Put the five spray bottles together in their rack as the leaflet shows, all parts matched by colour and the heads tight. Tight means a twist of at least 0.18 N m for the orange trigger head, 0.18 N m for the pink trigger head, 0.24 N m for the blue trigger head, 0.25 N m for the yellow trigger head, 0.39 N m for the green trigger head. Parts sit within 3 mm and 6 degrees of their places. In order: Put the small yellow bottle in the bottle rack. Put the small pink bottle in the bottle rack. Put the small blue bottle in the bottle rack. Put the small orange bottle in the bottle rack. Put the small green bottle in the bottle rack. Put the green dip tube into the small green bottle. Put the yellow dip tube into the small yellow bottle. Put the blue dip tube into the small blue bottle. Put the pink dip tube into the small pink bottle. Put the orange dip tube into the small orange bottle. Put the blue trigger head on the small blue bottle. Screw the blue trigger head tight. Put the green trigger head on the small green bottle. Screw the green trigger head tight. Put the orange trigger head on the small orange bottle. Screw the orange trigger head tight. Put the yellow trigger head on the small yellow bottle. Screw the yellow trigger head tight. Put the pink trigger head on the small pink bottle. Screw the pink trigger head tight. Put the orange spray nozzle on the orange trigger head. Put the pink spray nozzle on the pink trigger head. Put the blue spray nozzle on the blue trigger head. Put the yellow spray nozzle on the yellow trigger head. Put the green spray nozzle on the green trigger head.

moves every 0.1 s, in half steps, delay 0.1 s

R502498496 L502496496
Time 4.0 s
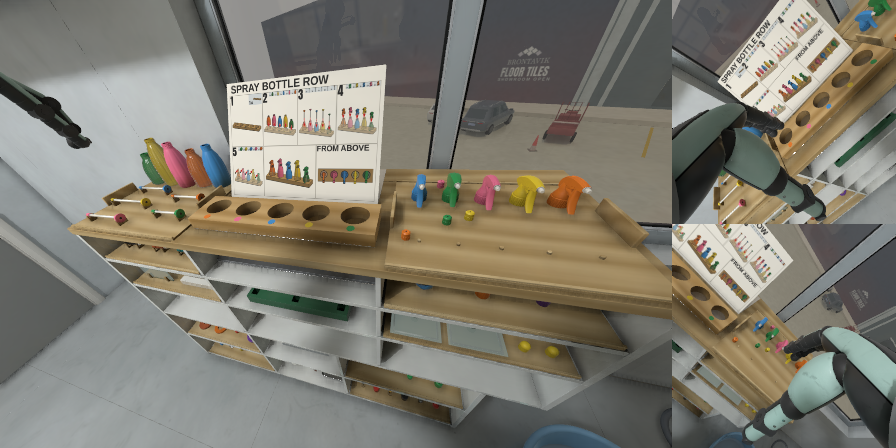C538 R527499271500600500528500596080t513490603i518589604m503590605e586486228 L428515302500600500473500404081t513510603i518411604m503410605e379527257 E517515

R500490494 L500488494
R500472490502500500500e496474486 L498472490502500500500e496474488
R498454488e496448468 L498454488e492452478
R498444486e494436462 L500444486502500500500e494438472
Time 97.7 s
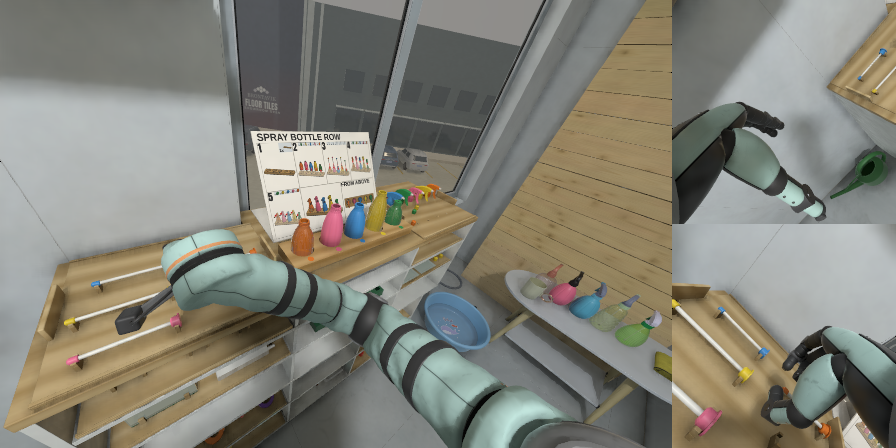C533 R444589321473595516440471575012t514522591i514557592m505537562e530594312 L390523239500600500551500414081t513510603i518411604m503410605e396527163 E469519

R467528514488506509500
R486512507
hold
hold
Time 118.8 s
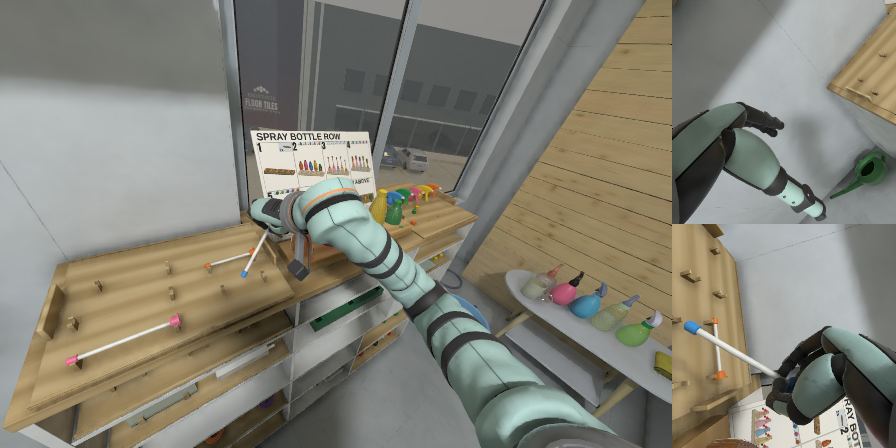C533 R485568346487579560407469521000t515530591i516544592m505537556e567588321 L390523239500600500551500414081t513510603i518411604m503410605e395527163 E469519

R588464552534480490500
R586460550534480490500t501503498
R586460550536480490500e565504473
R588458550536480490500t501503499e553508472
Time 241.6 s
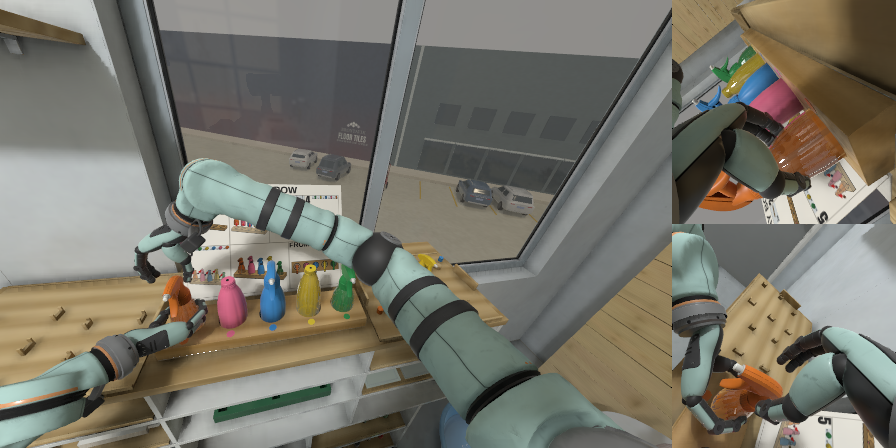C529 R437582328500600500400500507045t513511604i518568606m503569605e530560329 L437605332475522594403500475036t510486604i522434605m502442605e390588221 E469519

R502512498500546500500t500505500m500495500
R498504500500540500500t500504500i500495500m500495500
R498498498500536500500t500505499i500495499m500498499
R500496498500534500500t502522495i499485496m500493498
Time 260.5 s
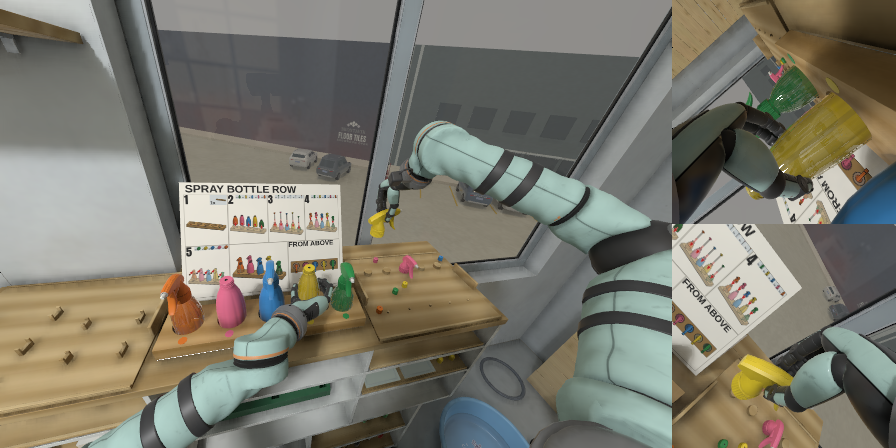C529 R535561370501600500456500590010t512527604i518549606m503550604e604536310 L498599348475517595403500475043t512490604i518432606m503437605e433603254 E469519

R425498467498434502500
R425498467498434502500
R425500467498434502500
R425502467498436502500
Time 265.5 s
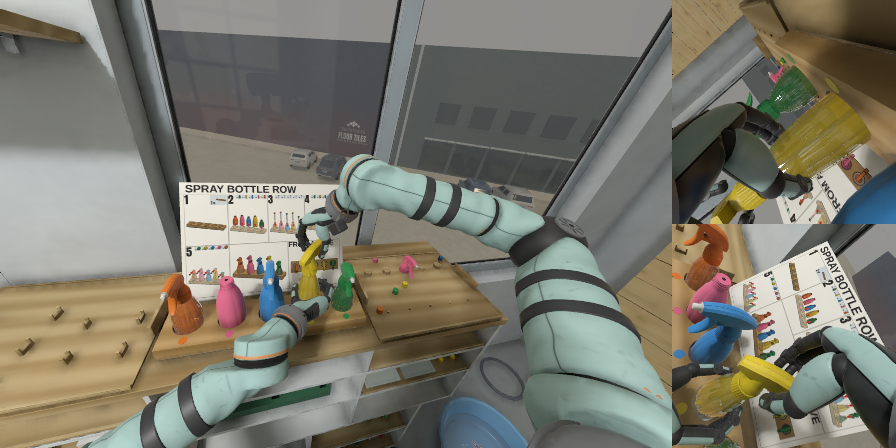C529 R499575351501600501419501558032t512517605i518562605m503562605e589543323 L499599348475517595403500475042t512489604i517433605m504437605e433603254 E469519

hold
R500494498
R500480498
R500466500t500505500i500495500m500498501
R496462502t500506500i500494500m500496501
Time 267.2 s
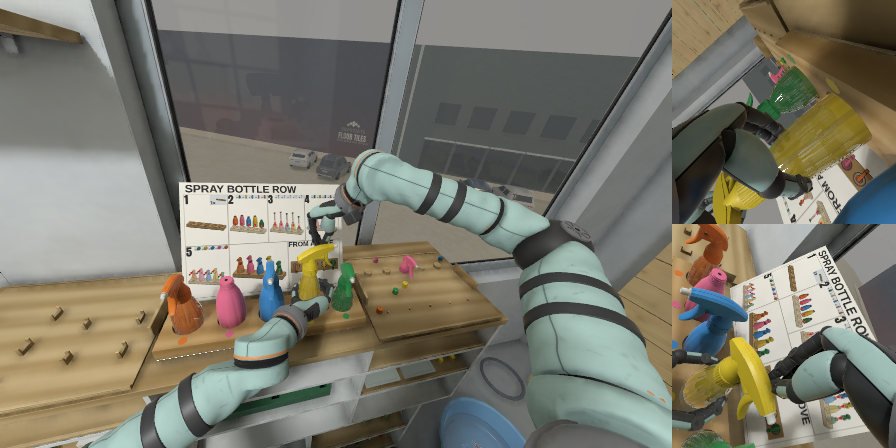C529 R505574354500600501413500548000t513535605i518543605m503542605e595543319 L499599348475517595403500475042t512489604i517433605m504437605e433603254 E469519

R498498438498480500500t501504499i500495499
R476498445498480498500t501508497i499493497m500497499
R456498458500480498500t502516493i498488494m500495497
R443498476500480500500t503523489i498484492m500493496
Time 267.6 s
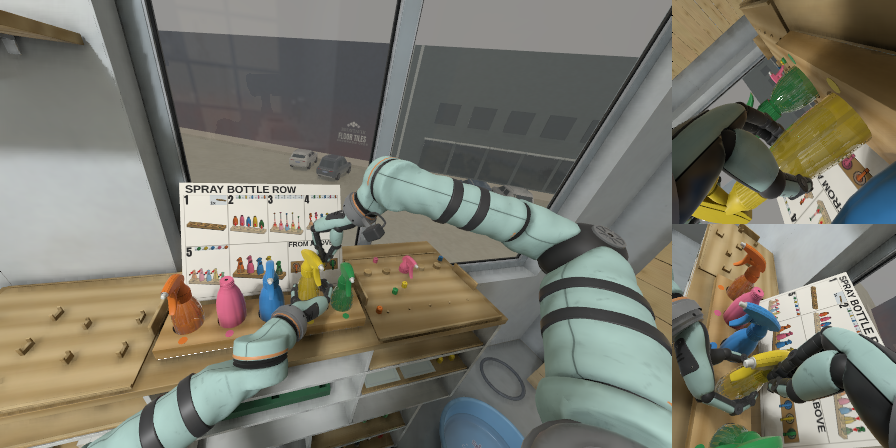C529 R503574342500600501406500535000t512535604i518541605m504541604e594544320 L498599348475517595403500475042t513490605i516433605m503438605e432603254 E469519

R438500496498480500500 Li501515498m500506498
R445500522498478500500
R457498542500480502500
R478498553500480502500t504516493i499487494m501497499
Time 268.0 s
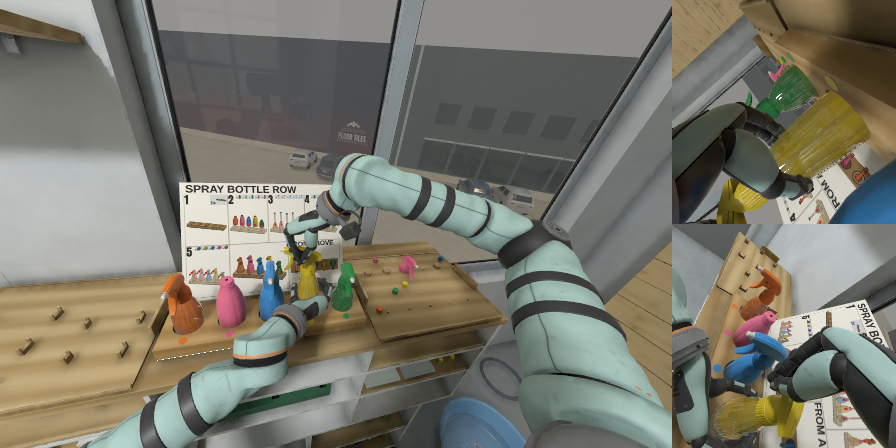C529 R491574343501600500402501519000t511539603i518541605m503539603e583548327 L498599348475517595403500475042t512490604i517433605m503437605e433603254 E469519

R500498556500480500500t502507496i500493497m501500500
R524498549502480500500t501499500i501498500m500502502
R543498538502480500500i501498500
R557498518502482500500t500500499 Lt503475495i500517497m500509498
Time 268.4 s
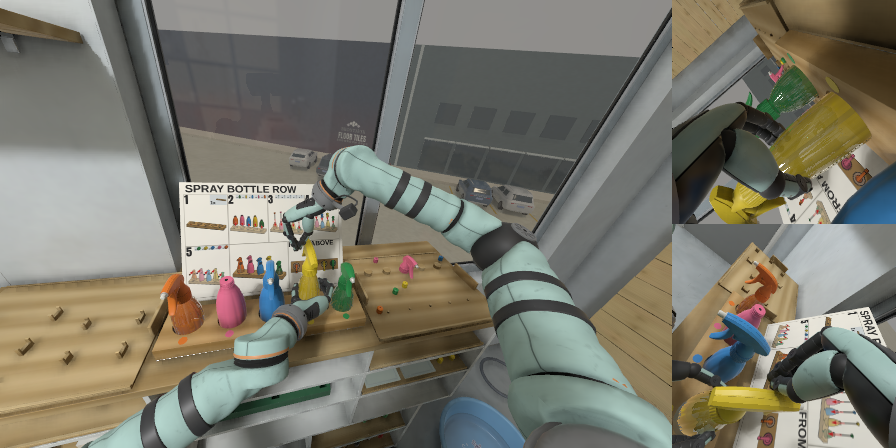C529 R493574355500600500400500503000t512537603i519542606m503541605e581551328 L499599348475517595403500475042t512489604i517433605m503437605e433603254 E469519

R560496496502482500500
R553496470500480500500t500501499
R540498455500480500500
R522498449500482498500t501507498i499496499m501498499
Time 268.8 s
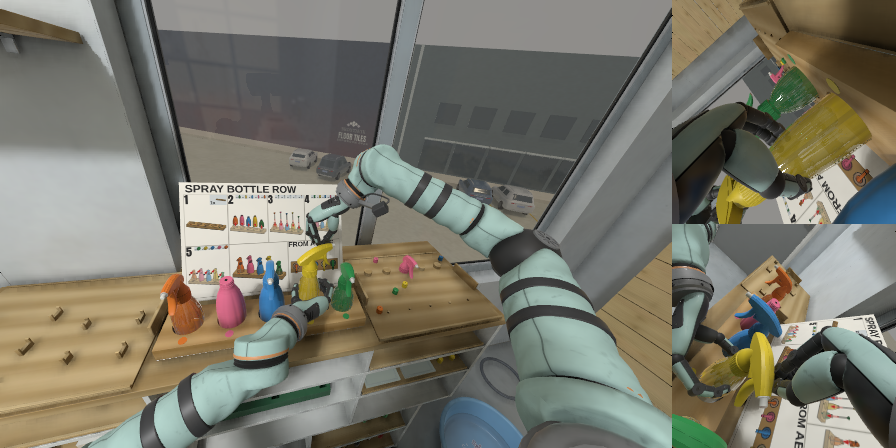C529 R504574355500600501400500491000t511535603i519541605m503541605e588551325 L499599347475517595403500475042t512489604i517433605m503437605e433603253 E469519

R504498450498484498500t502516494i499490496m501495497
R491498458498488500500t504522490i498486493m501493496
R487498468498490500500
R493490482500492500500i496491495
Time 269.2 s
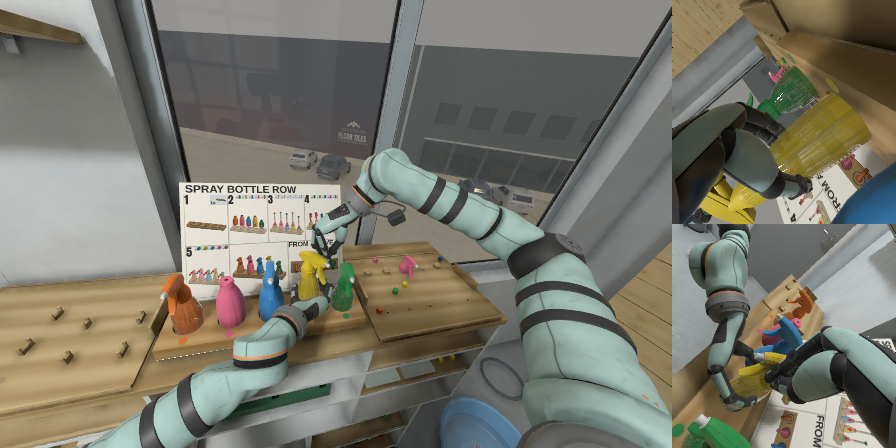C529 R506575344500600501402500478000t511541602i519537604m503540605e592550323 L498599348475517595403500475042t512490604i517433605m503438605e433603254 E469519

R500480496500496500500t504515494m501495497
R500470500t503503498i501502500m500504499
R494466500t501482502i502520504m500519502
R484476505t500468502i503530503m499522501
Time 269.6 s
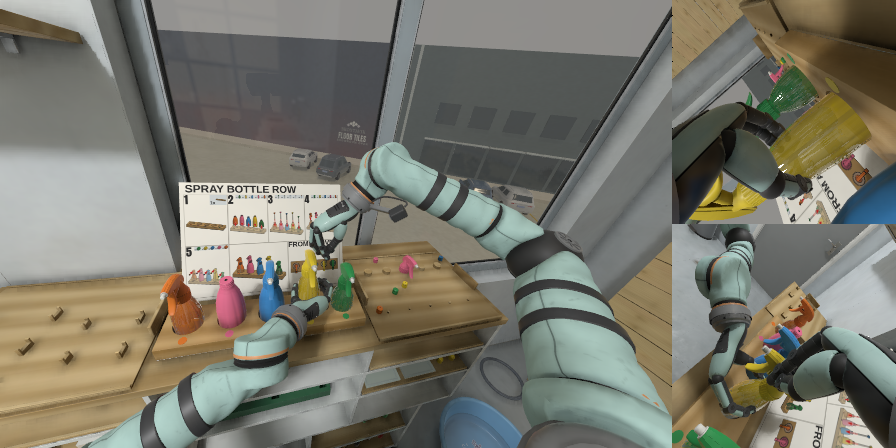C529 R506570343500600500403500475000t511542601i518540604m503544605e590548323 L498599348475517595403500475042t512489604i517433605m503438605e433603253 E469519

R478490511t500468503i502526502m499522501
R477498515t500481500i499516499m500513499
R477500515i498506499
R476500513t501498500
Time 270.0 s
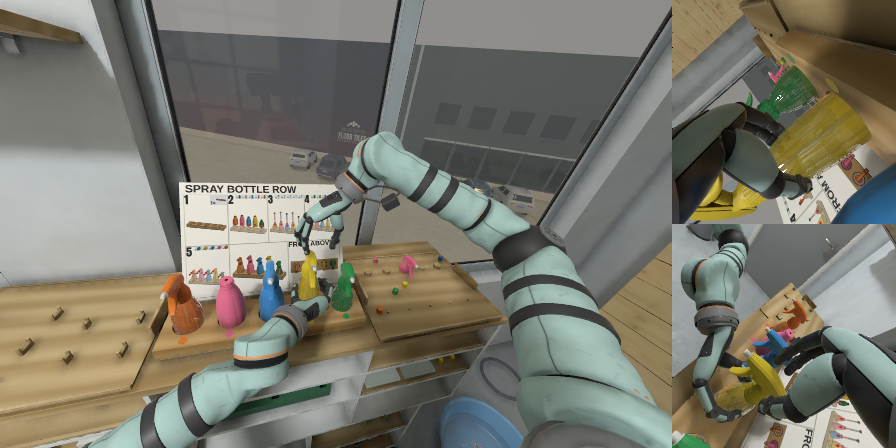C529 R501569346500600500403500475045t511510604i520568607m502568606e584549326 L499599348475517595403500475042t512489604i517433605m503438605e433603254 E469519

R480500509i499500499
R490498502
Rt501501500m501500500
hold
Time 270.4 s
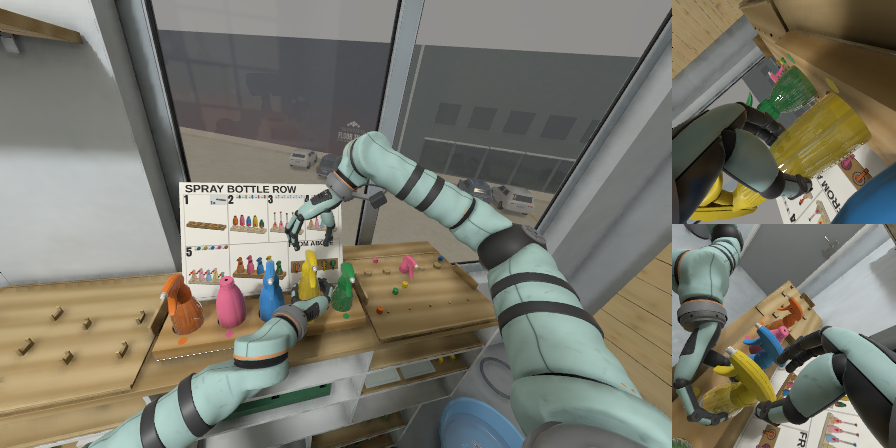C529 R498569348500600500403500475047t512509604i518569606m503569605e582550327 L499599348475517595403500475042t512489604i517433605m503438605e433603253 E469519

hold
R498504492500512500500 Lt504469492i500520496m501510497
R498510486500528500500 Lt506455482i500530490m501515494
R500518486500546498500e529490485 Lt507450477i499534488m501517493
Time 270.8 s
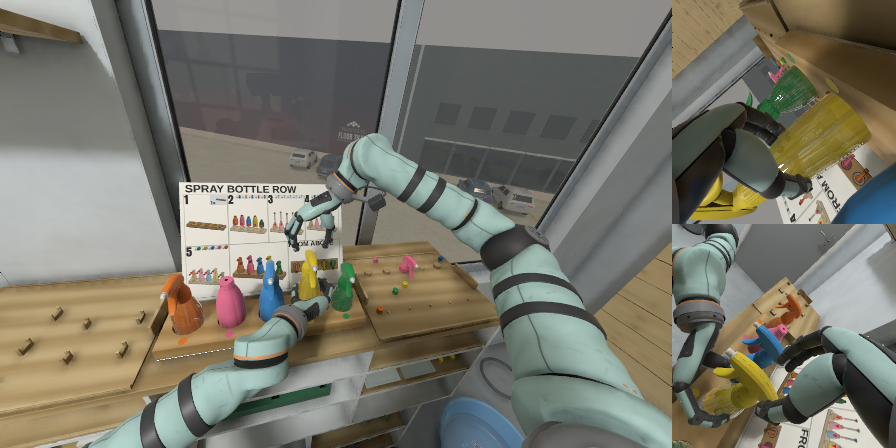C529 R498571347500600500401500486046t512510604i518569605m504569605e584550326 L499599348475517595403500475041t512489604i518433605m503438605e433603253 E469519

R500524490500558500500t500503501i500497500m500497500e529484483 Lt507449475i499536486m501520492
R500522494500556500500t500505501i500495500m500495500 Lm501519493
R498516496500548500500t500505500m500495500 Li493536486
R496506498500542500500t500505500i500495500m500495500
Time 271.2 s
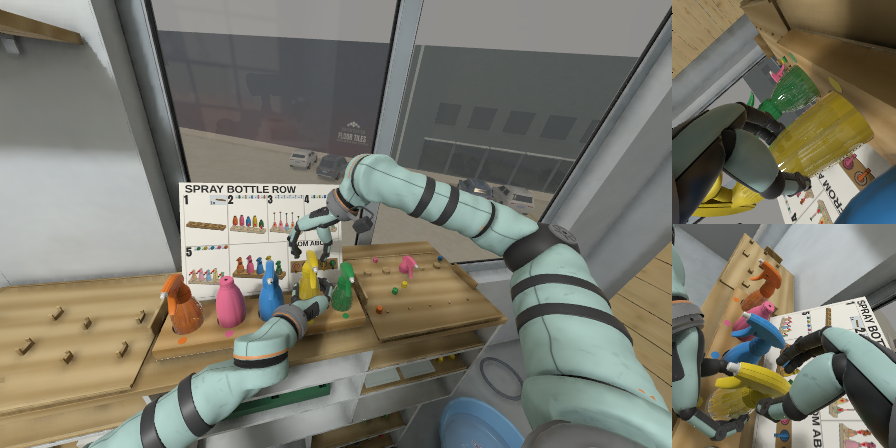C529 R498576346500600500404501527038t512514605i518565605m504565605e590546324 L498598348475517595403501475039t512487604i518434605m503438605e433603254 E469519

R498498498500538500500t500504499m500498499
R500496498502536500500t502520495i499486497m500493498
R500496498502534500500t500503500i500497500m500499500
R498496498500528500500t501515496i499490497m500494499
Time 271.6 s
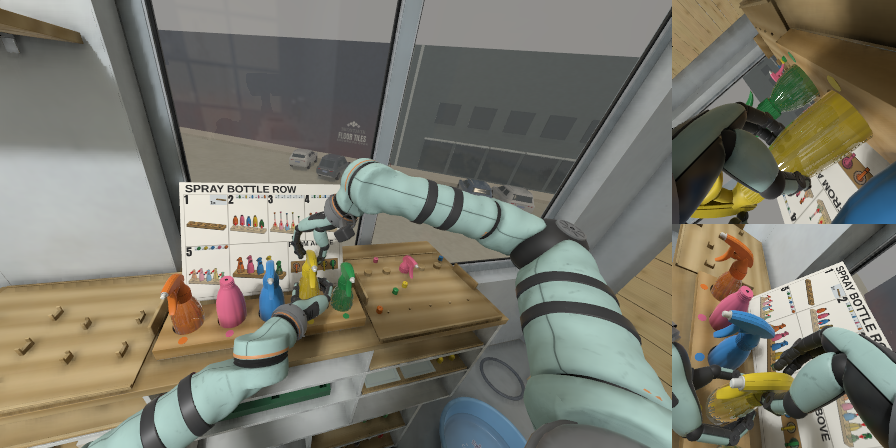C529 R498576346500600500415500553023t513522603i518555604m504561605e590544323 L498598348475517595403500475039t512487604i518434605m503438605e433603254 E469519

R498496498500520500500t500494501i500506501m500500501
R498496498t500494501
Rt500492501
Rt500496501
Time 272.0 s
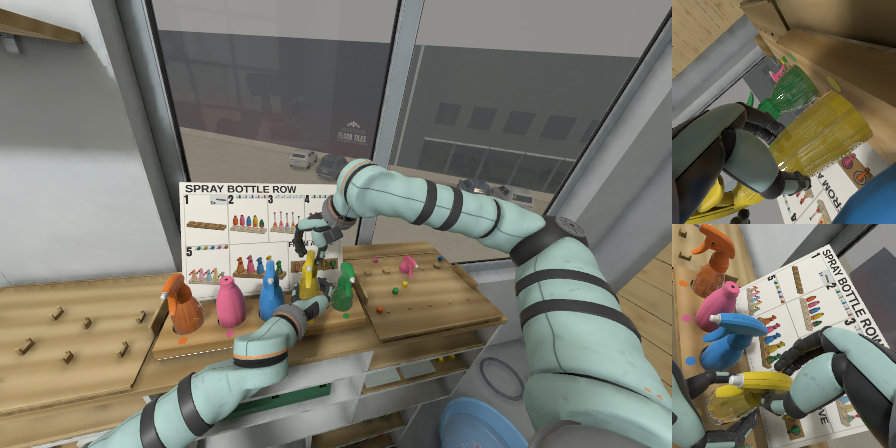C529 R497576346500600500420500560030t512518604i517559605m504561606e589543323 L499598348475517595403500475039t512487604i518434605m503438605e433603254 E469519

Rt501500500
Rt500502500
hold
R500498498
hold
R500498498
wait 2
R498498498500514500500
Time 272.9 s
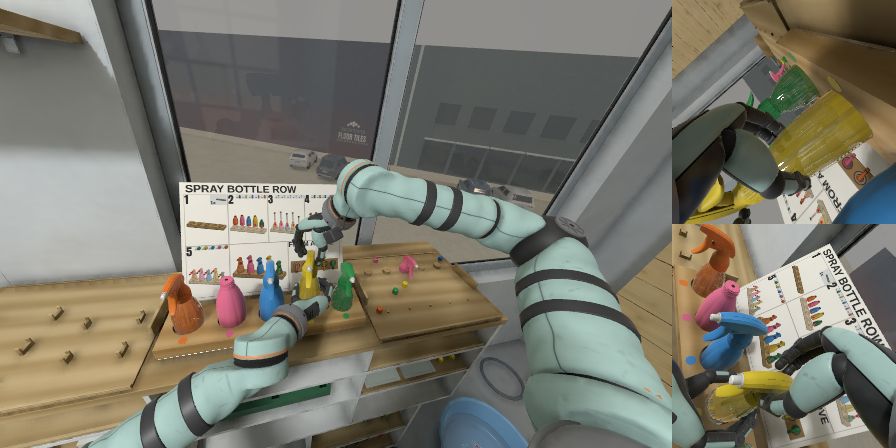C529 R498576346500600500420500560031t513517605i518561605m504561606e589543323 L499598348475517595403500475039t512487604i518434605m503438605e433603254 E469519

R498498498500526500500
R498496498500528500500
R496496498500530500500 Lt508450475m501520493
R496496498502530500500m499499499
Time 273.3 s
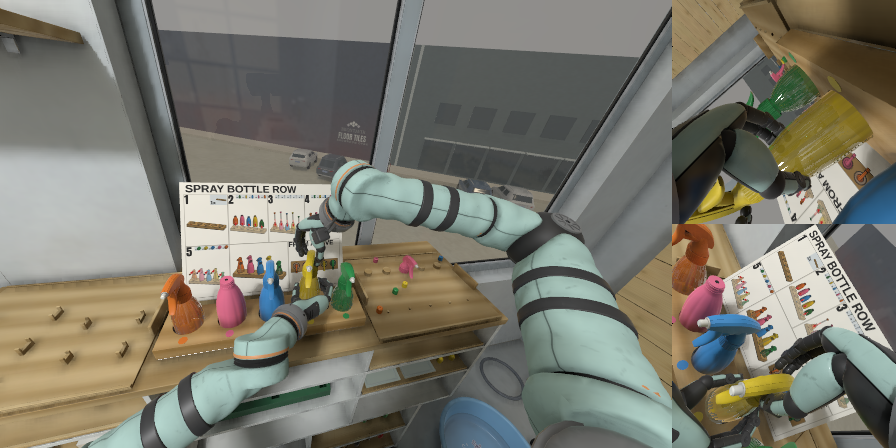C529 R497576347500600499432501573032t512517605i518561605m504562606e588542324 L499598348475517595403500475039t512487604i518434605m503438605e433603254 E469519

R498496498502528500500t502501500
R498496500500528500500
R498496500500530500500t503502500m499498499
R498496498500530500500t504502499
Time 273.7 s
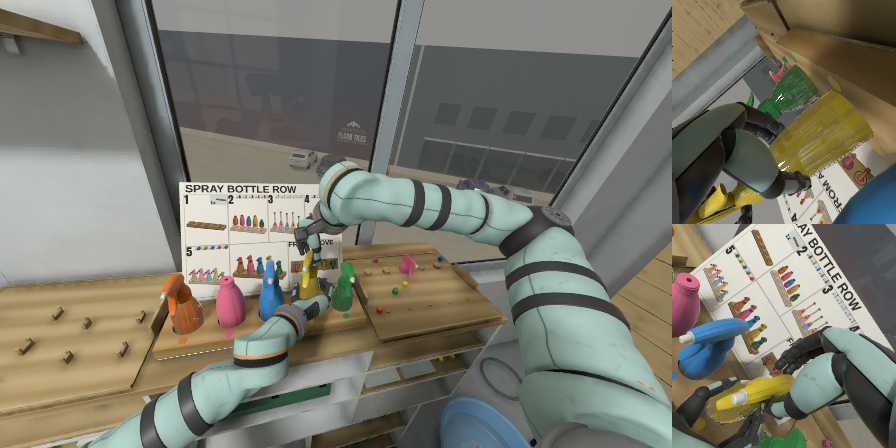C529 R497576347500600499450500587033t510516605i518561605m504562605e584540325 L499598348476517595403500475039t512487604i518434605m504438605e433603254 E469519

R498496498500530500500
R498496500502530498500t507504499m499497499
R498496500502530498500t507504500i500499500m499498500
R498494498500530500500t506514498i500493498m499496499
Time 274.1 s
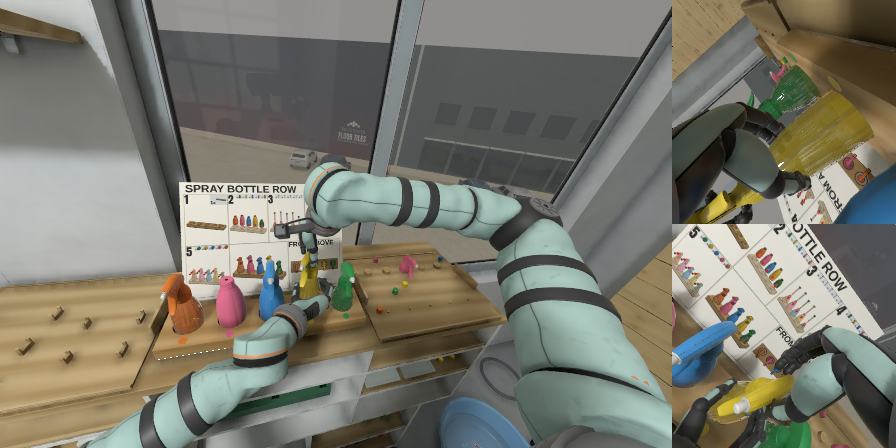C529 R496576347500600500473500596034t507515604i518561605m504563605e578537326 L499598348476517596403500476039t512487604i518434605m504438605e433603254 E469519

R498494500500530500500t507524495i500486497m499492498
R498496500500530498500t510529492i500484496m499489497
R498496500502532498500t511523495i500492498m499490497
R498496500502532500500t512513498i500502501m498491498
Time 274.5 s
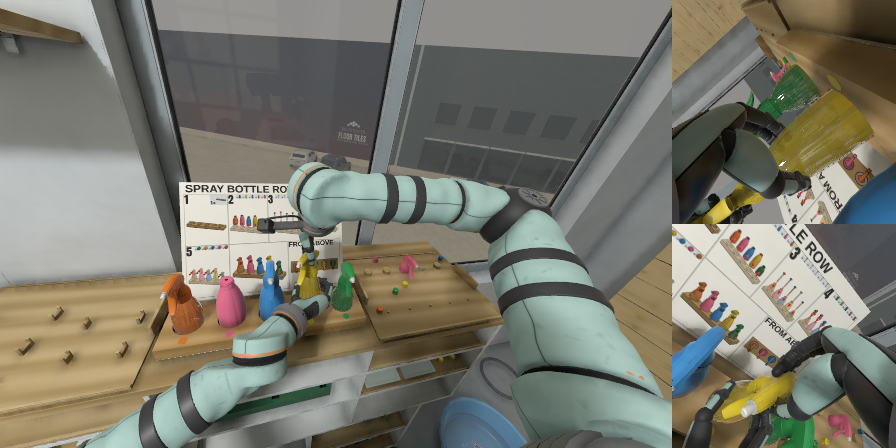C529 R496576347500600500494500600023t503521603i518546602m506566606e573534327 L499598348477517596403500476039t512487604i518434605m504438605e432602254 E469519

R498496500500532500500t510511499i500506502
R500496502500534498500t510508499i500508502m497492498 Lt509450474
R500496502500532498500t511506500i500507501
R500496500500520498500t512504501i500505501m497493499
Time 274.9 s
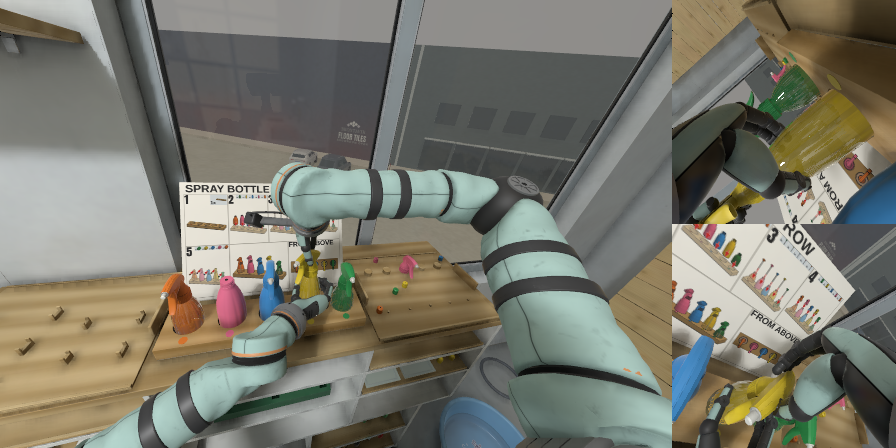C529 R496576348499600500515500599028t500520602i518554604m507566606e568530327 L499598348477517596403500477039t512488604i518435605m504438605e432602254 E469519

R500496500500510498500t513503502i500504501
Rt513503502m497494499
Rt513503501i500502500
R502498498498504498500m497496499 Lt509451476i499533488m500517494
R502498498498492498500t513503501i500502500 Lt508457483i499528492m500515496
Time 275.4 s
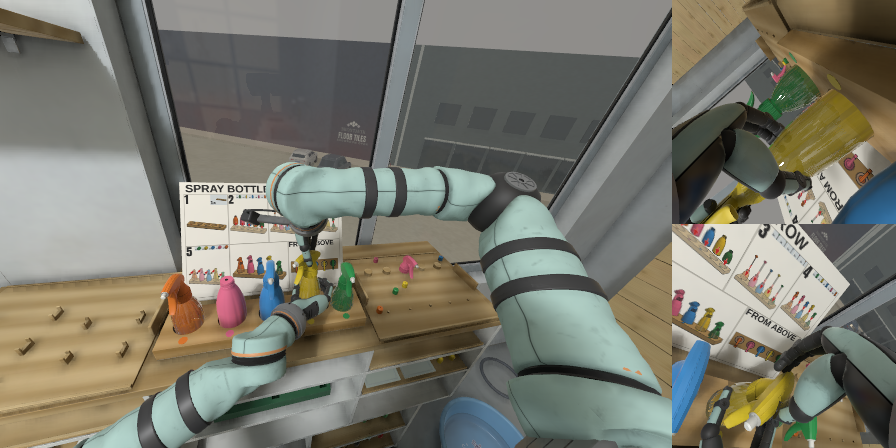C529 R496576348499600500517500598032t499517603i518558605m507564606e567530327 L499598348477517596403500477039t512488605i518435605m504439605e432602254 E469519

R502496496500480498500t513501502i500503501m497498499 Lt506469491i499520495m500510497
R502498496500466498500t512500502i500504501 Lt502489499i500507500m500504500
R502498494498452498500t511500501i500503500m498499499 Lt499500500i501500500m501500500
R502498494498446498500t510501501m498499499 Lt500501500i501499500m501499500
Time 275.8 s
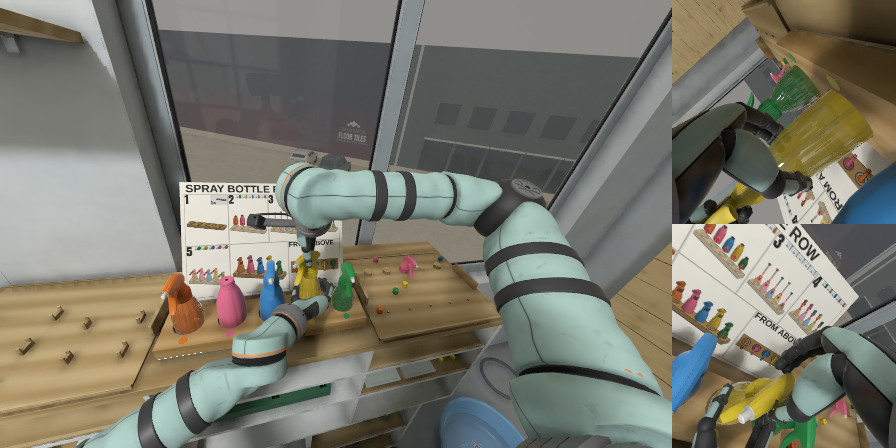C529 R496576347500600500495500600035t507515604i518562606m505563606e574535327 L499598348477517596403500476041t512490605i517434605m504438605e433603254 E469519

R502498494500444500500t506502500i500498499 Li501498500m501498500
R500496494500444500500t500508499i500493499m499497499 Lt501501500i500498500m500498500
R500496496500444500500t500514497i500490498m500496499 Lt501504499i500495500m500495500
R500498496500442500500t501516496i500490498m500495499 Lt501508499i500488500m499488500
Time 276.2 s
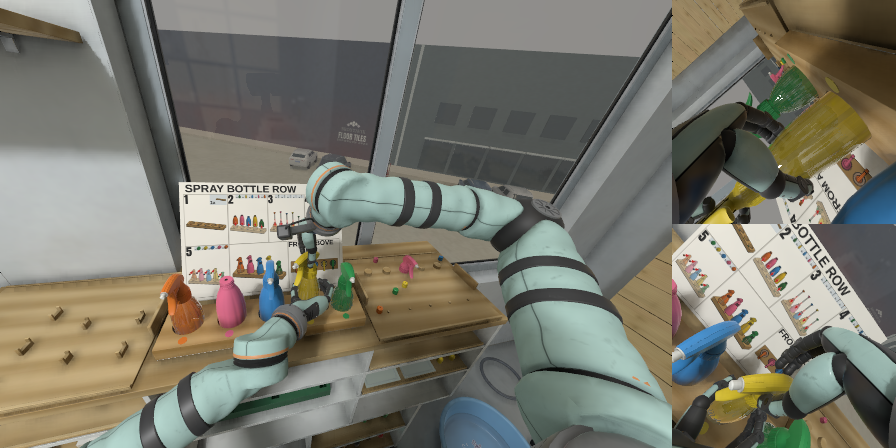C529 R496576346501600500458501591031t513517604i518560605m504562605e581539326 L499599348476517595403500475045t512492605i518432605m504436605e433603254 E469519

R502498496500444500500t501510498i500494499 Lt501511499i500486500m499486500
R502496498500444502500t501508498i500495499m500496499 Lt500506500i500491500m499491500
R500494500498446502500t500506499 Lt500501500i500498500
R498496500500454500500t500508498i499493498m500495499 Li500503500
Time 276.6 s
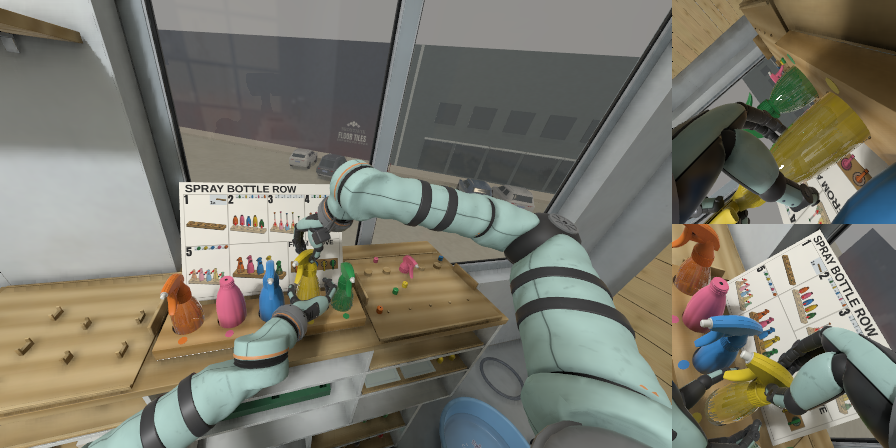C529 R497576346500600500424500565014t514528602i518553604m504558604e588543324 L499599348475517595403500475068t513501604i518418605m503423605e433603254 E469519

R498496498500464500500 Li500504500
R500496496500478500500t500509497i499492498 Li500503500
R500496496500492500500 L500496496
R500498496t500510497m500496500 L502494490t500499500i500501500
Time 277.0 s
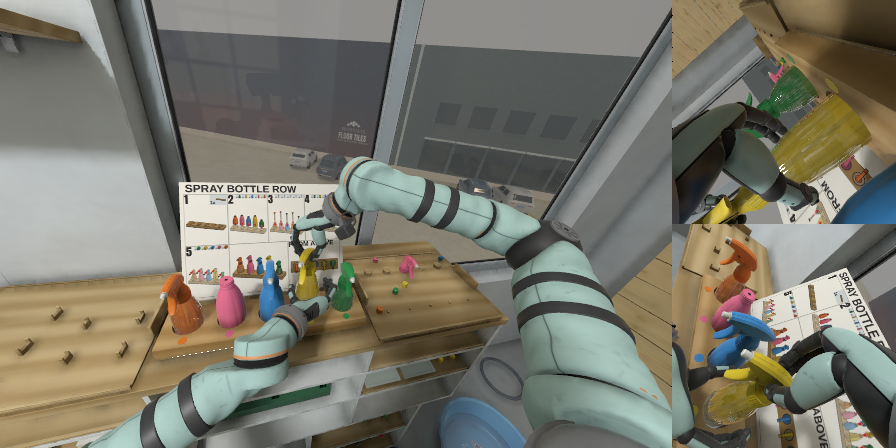C529 R497576347500600500409500541013t513528603i517552604m504556604e589545323 L499599347475517595403500475065t513500604i518422605m503422605e433603253 E469519

R500500498500498500500 L503494482
R500498498500492500500i500492498 L505492470
R500498496500484500500 L507490460
R500498496500472500500 L506490456
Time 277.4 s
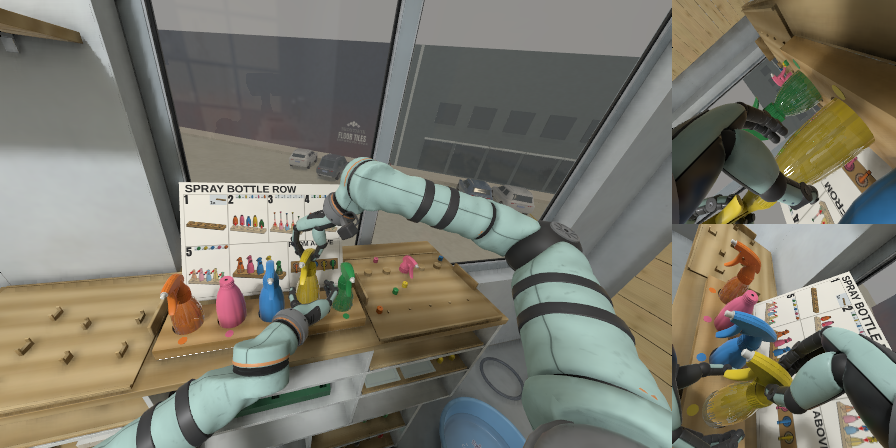C529 R497576347500600500407500536013t513528603i517551604m504555605e589546324 L500598343475517595403500475064t513499604i518422605m503422605e432606251 E469519

R500498498500460500500t500512497i500491498m500496499 L506490458
R502498498500456500500 L505492468
R502498498500456500500 L503494478
R502500498500456500500t499513495i500490496m500495498 L502496488
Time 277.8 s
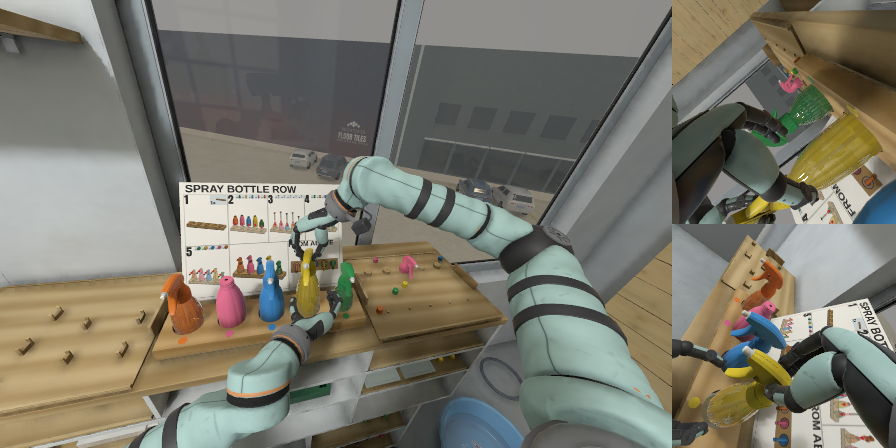C529 R497576347500600500401500512012t514528603i517551605m503555605e588549325 L501596336475517595403500475064t513499604i518422605m503422605e432608249 E469519

R502498498500458500500
R500498498500464498500
R500498498500474498500
R500498498500486500500
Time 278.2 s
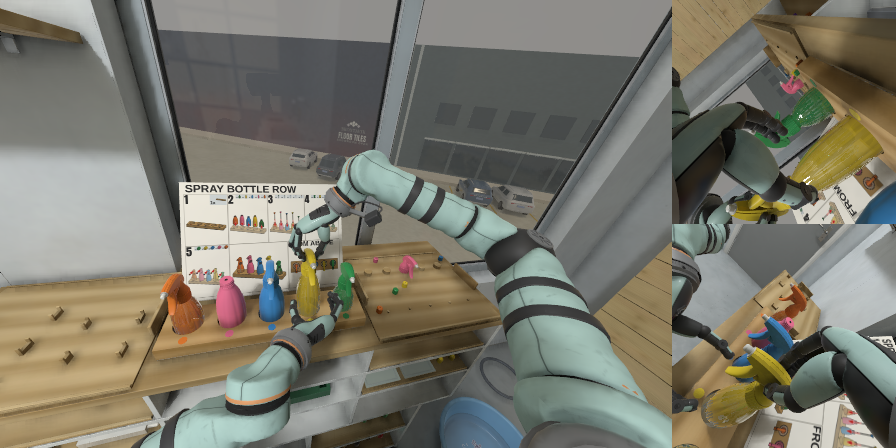C529 R498576347500600500402500481011t514528603i518551605m503554604e584551327 L502596335475517595403500475064t513499604i518422605m503422605e432609249 E469519

hold
hold
R500498496502506502500
R500498494502510502500
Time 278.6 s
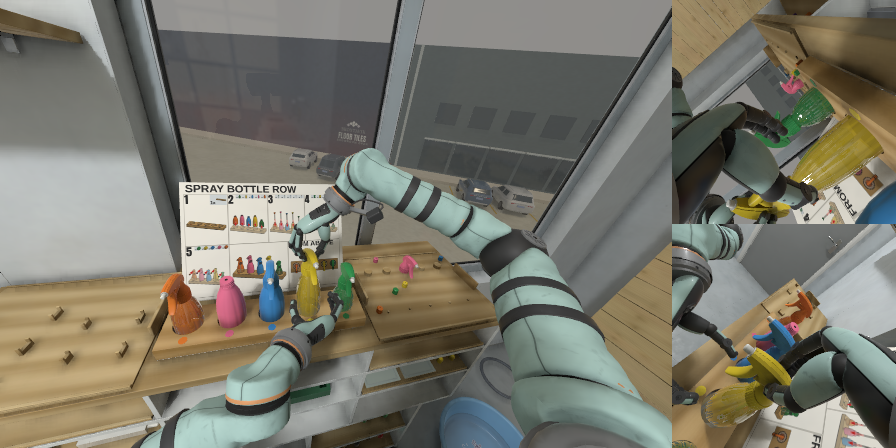C529 R498576347500600500403500475011t514528603i518551605m503553604e584552327 L502596335475517595403500475064t513499604i518422605m503422605e432609249 E469519

R504498494500512504500t497513496i499490497m500497500
R504500492500514504500
R502500494502510504500
R500502496502506502500t499510497i500492498
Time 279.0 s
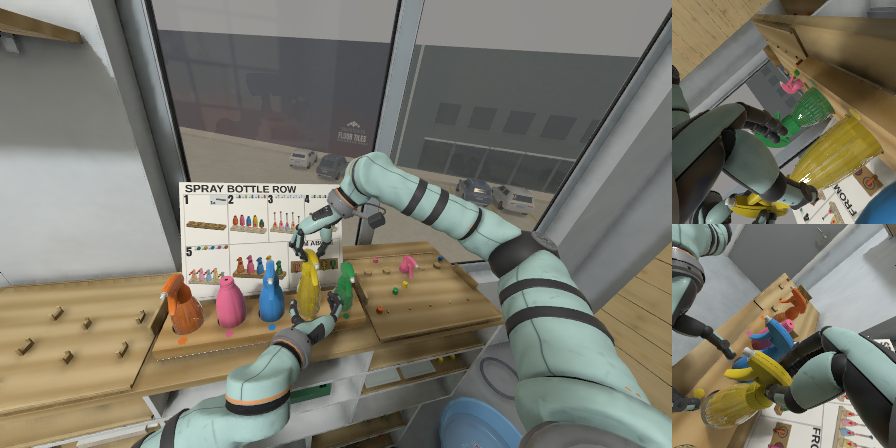C529 R498576346497600501401497484012t512528604i517550605m503554605e588552325 L502596335475517595403500475064t513499604i518422605m503422605e432609249 E469519

Rt500504499i500498499m500499499
Rt501500500i500501500m500501500
Rt501499500i500502500
Rt501498500i500502500m500502500
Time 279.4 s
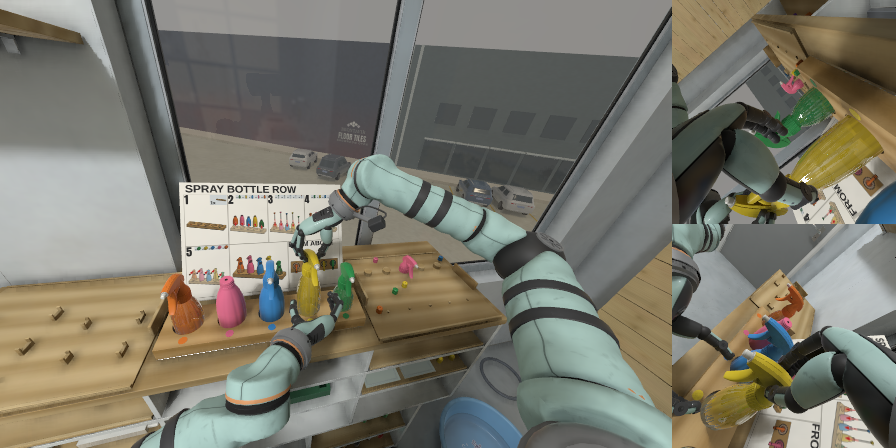C529 R498576346496600502401497486014t512527604i517552605m503555605e588552325 L502596335475517595403500475064t513499604i518422605m503422605e432609249 E469519

Rt500498500i500502500m500503500
Rt500494500i500507500m500506500 L500496496
Rt500492500i500508500
Ri501507500
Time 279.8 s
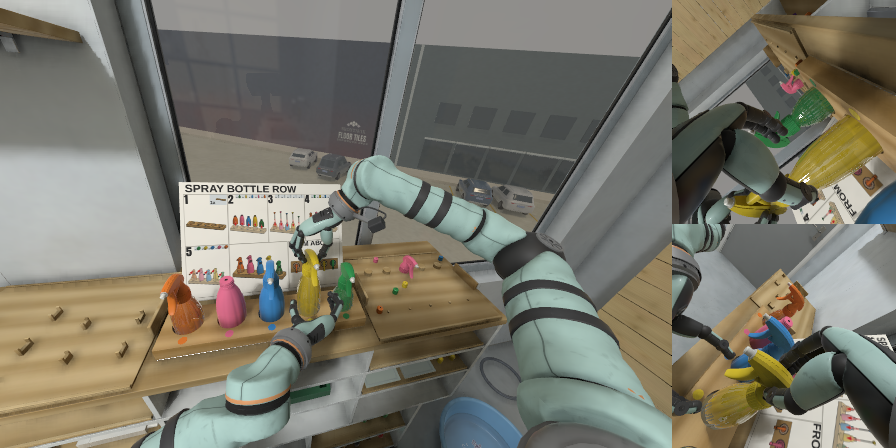C529 R498577346497600501401497486020t513524604i517555605m503559605e588552325 L502596334475517595403500475064t513499604i518422605m503422605e432609249 E469519

hold
Rt500498501
hold
L500496494
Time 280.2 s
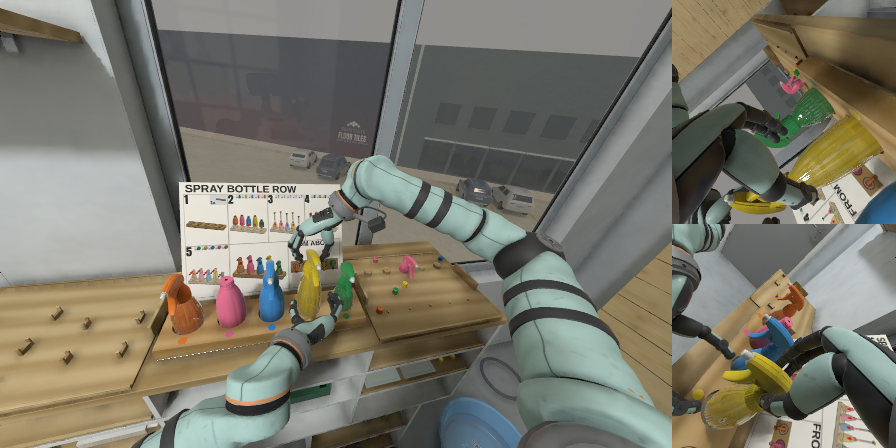C529 R498577346497600501401497486032t512517605i518562605m503562605e588552325 L502596334475517595403500475064t513499604i518422605m503422605e432609249 E469519

R500488496 L499496474
R502476496 L496498450
R506462498500506500500 L491498424
R510452502500514500500 L485498408
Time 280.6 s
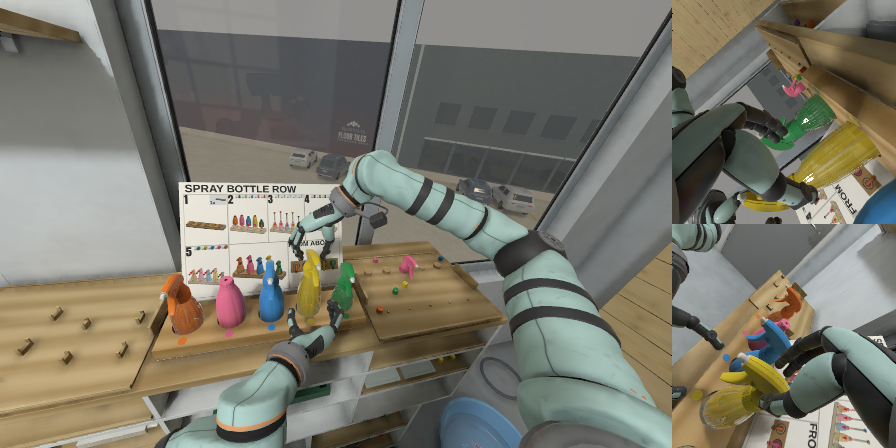C529 R499572346496600501401497488032t512517605i518562605m503562605e588550324 L501596324475517595403500475064t513499604i518422605m503422605e431613243 E469519

R520446509500530500500 L457500421
R533446517498544498500 L428502445500500500500
R543452522498554498500 L409504461
R549462528500562498500 L397504476
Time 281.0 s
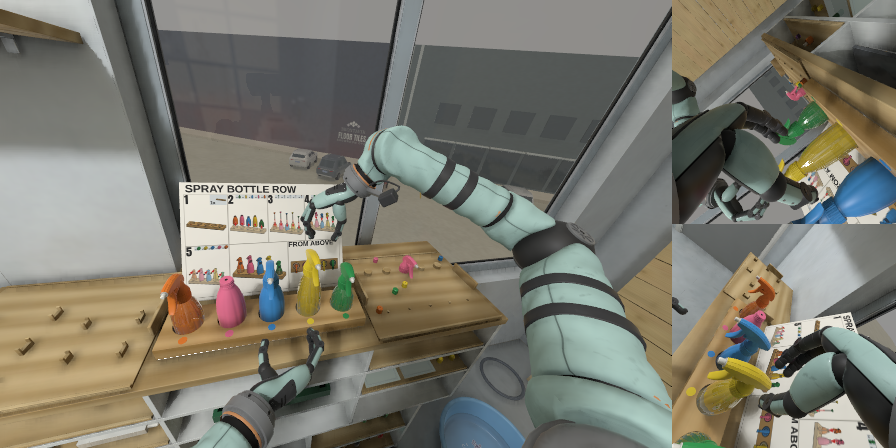C529 R506562351498600501402497519032t512517605i518562605m503562605e593543321 L488597311476518595403500475064t513499604i518422605m503422605e418616231 E469519

R555474532500564498500 L400504490
R559486534500564498500 L406502507
R563494534500564498500 L423500543
R563496536500564498500 L443498572
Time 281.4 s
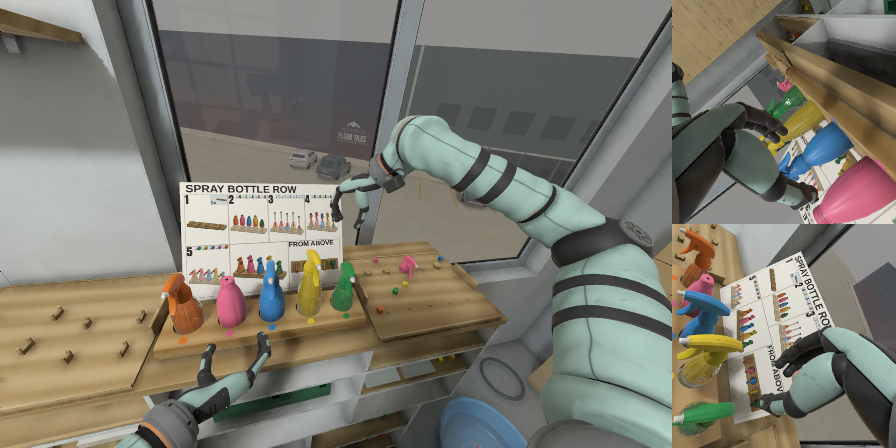C529 R517558358499600501419499559032t512517605i518562605m503562605e599539316 L470599311476517595403500475064t513499604i518422605m503422605e404610222 E469519

R563498538498564498500 L458498570
R565498536500562498500 L472498549
R567496536500562498500 L485496523
R569494538500564498500 L496496504
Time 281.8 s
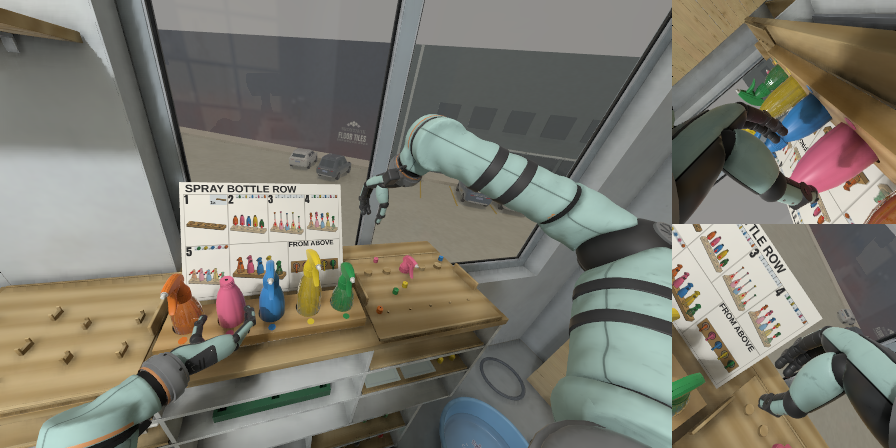C529 R534558369500600500462500593032t512517605i518562605m503562605e604536310 L461599324476518595403500475064t513499604i518422605m503422605e399601225 E469519

R576496541500564498500
R584498547500564498500
R588498551500564498500
R588500551500564498500
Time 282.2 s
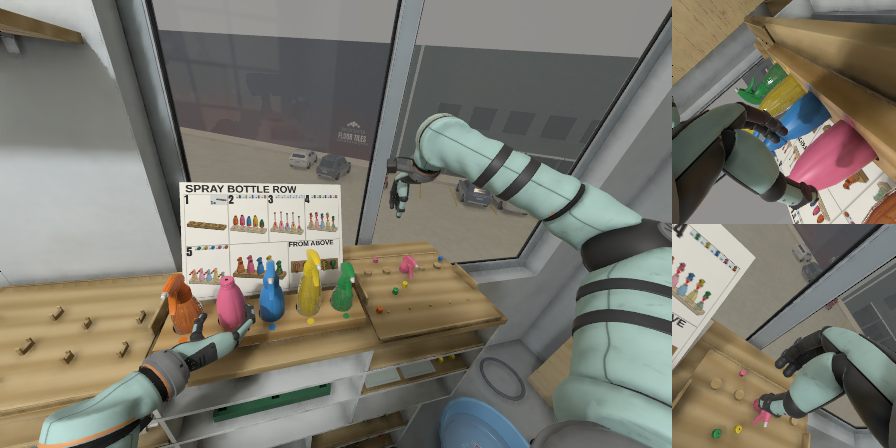C529 R552558381499600499511501599032t512517605i518562605m503562605e604536311 L461599325476517595403500475064t513499604i518422605m503422605e399601226 E469519

R580512545502564496500
R567530538502562496500 L498496496
R551556528502562498500
R535580519500564498500
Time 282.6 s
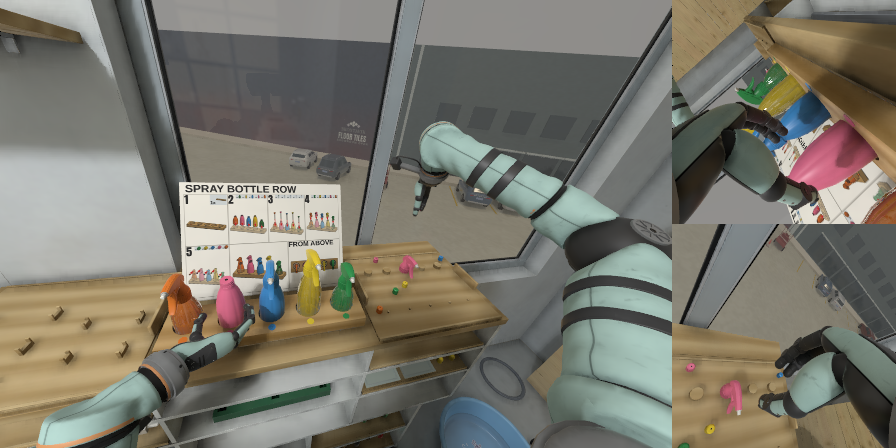C529 R567566390499600500557501582032t512517605i518562605m503562605e601538314 L461599325476517595403500475064t513499604i518422605m503422605e399601226 E469519

R527594515500564498500
R522600513500564498500
R520596509500560498500e463530535
R520586507500554498500e459528533
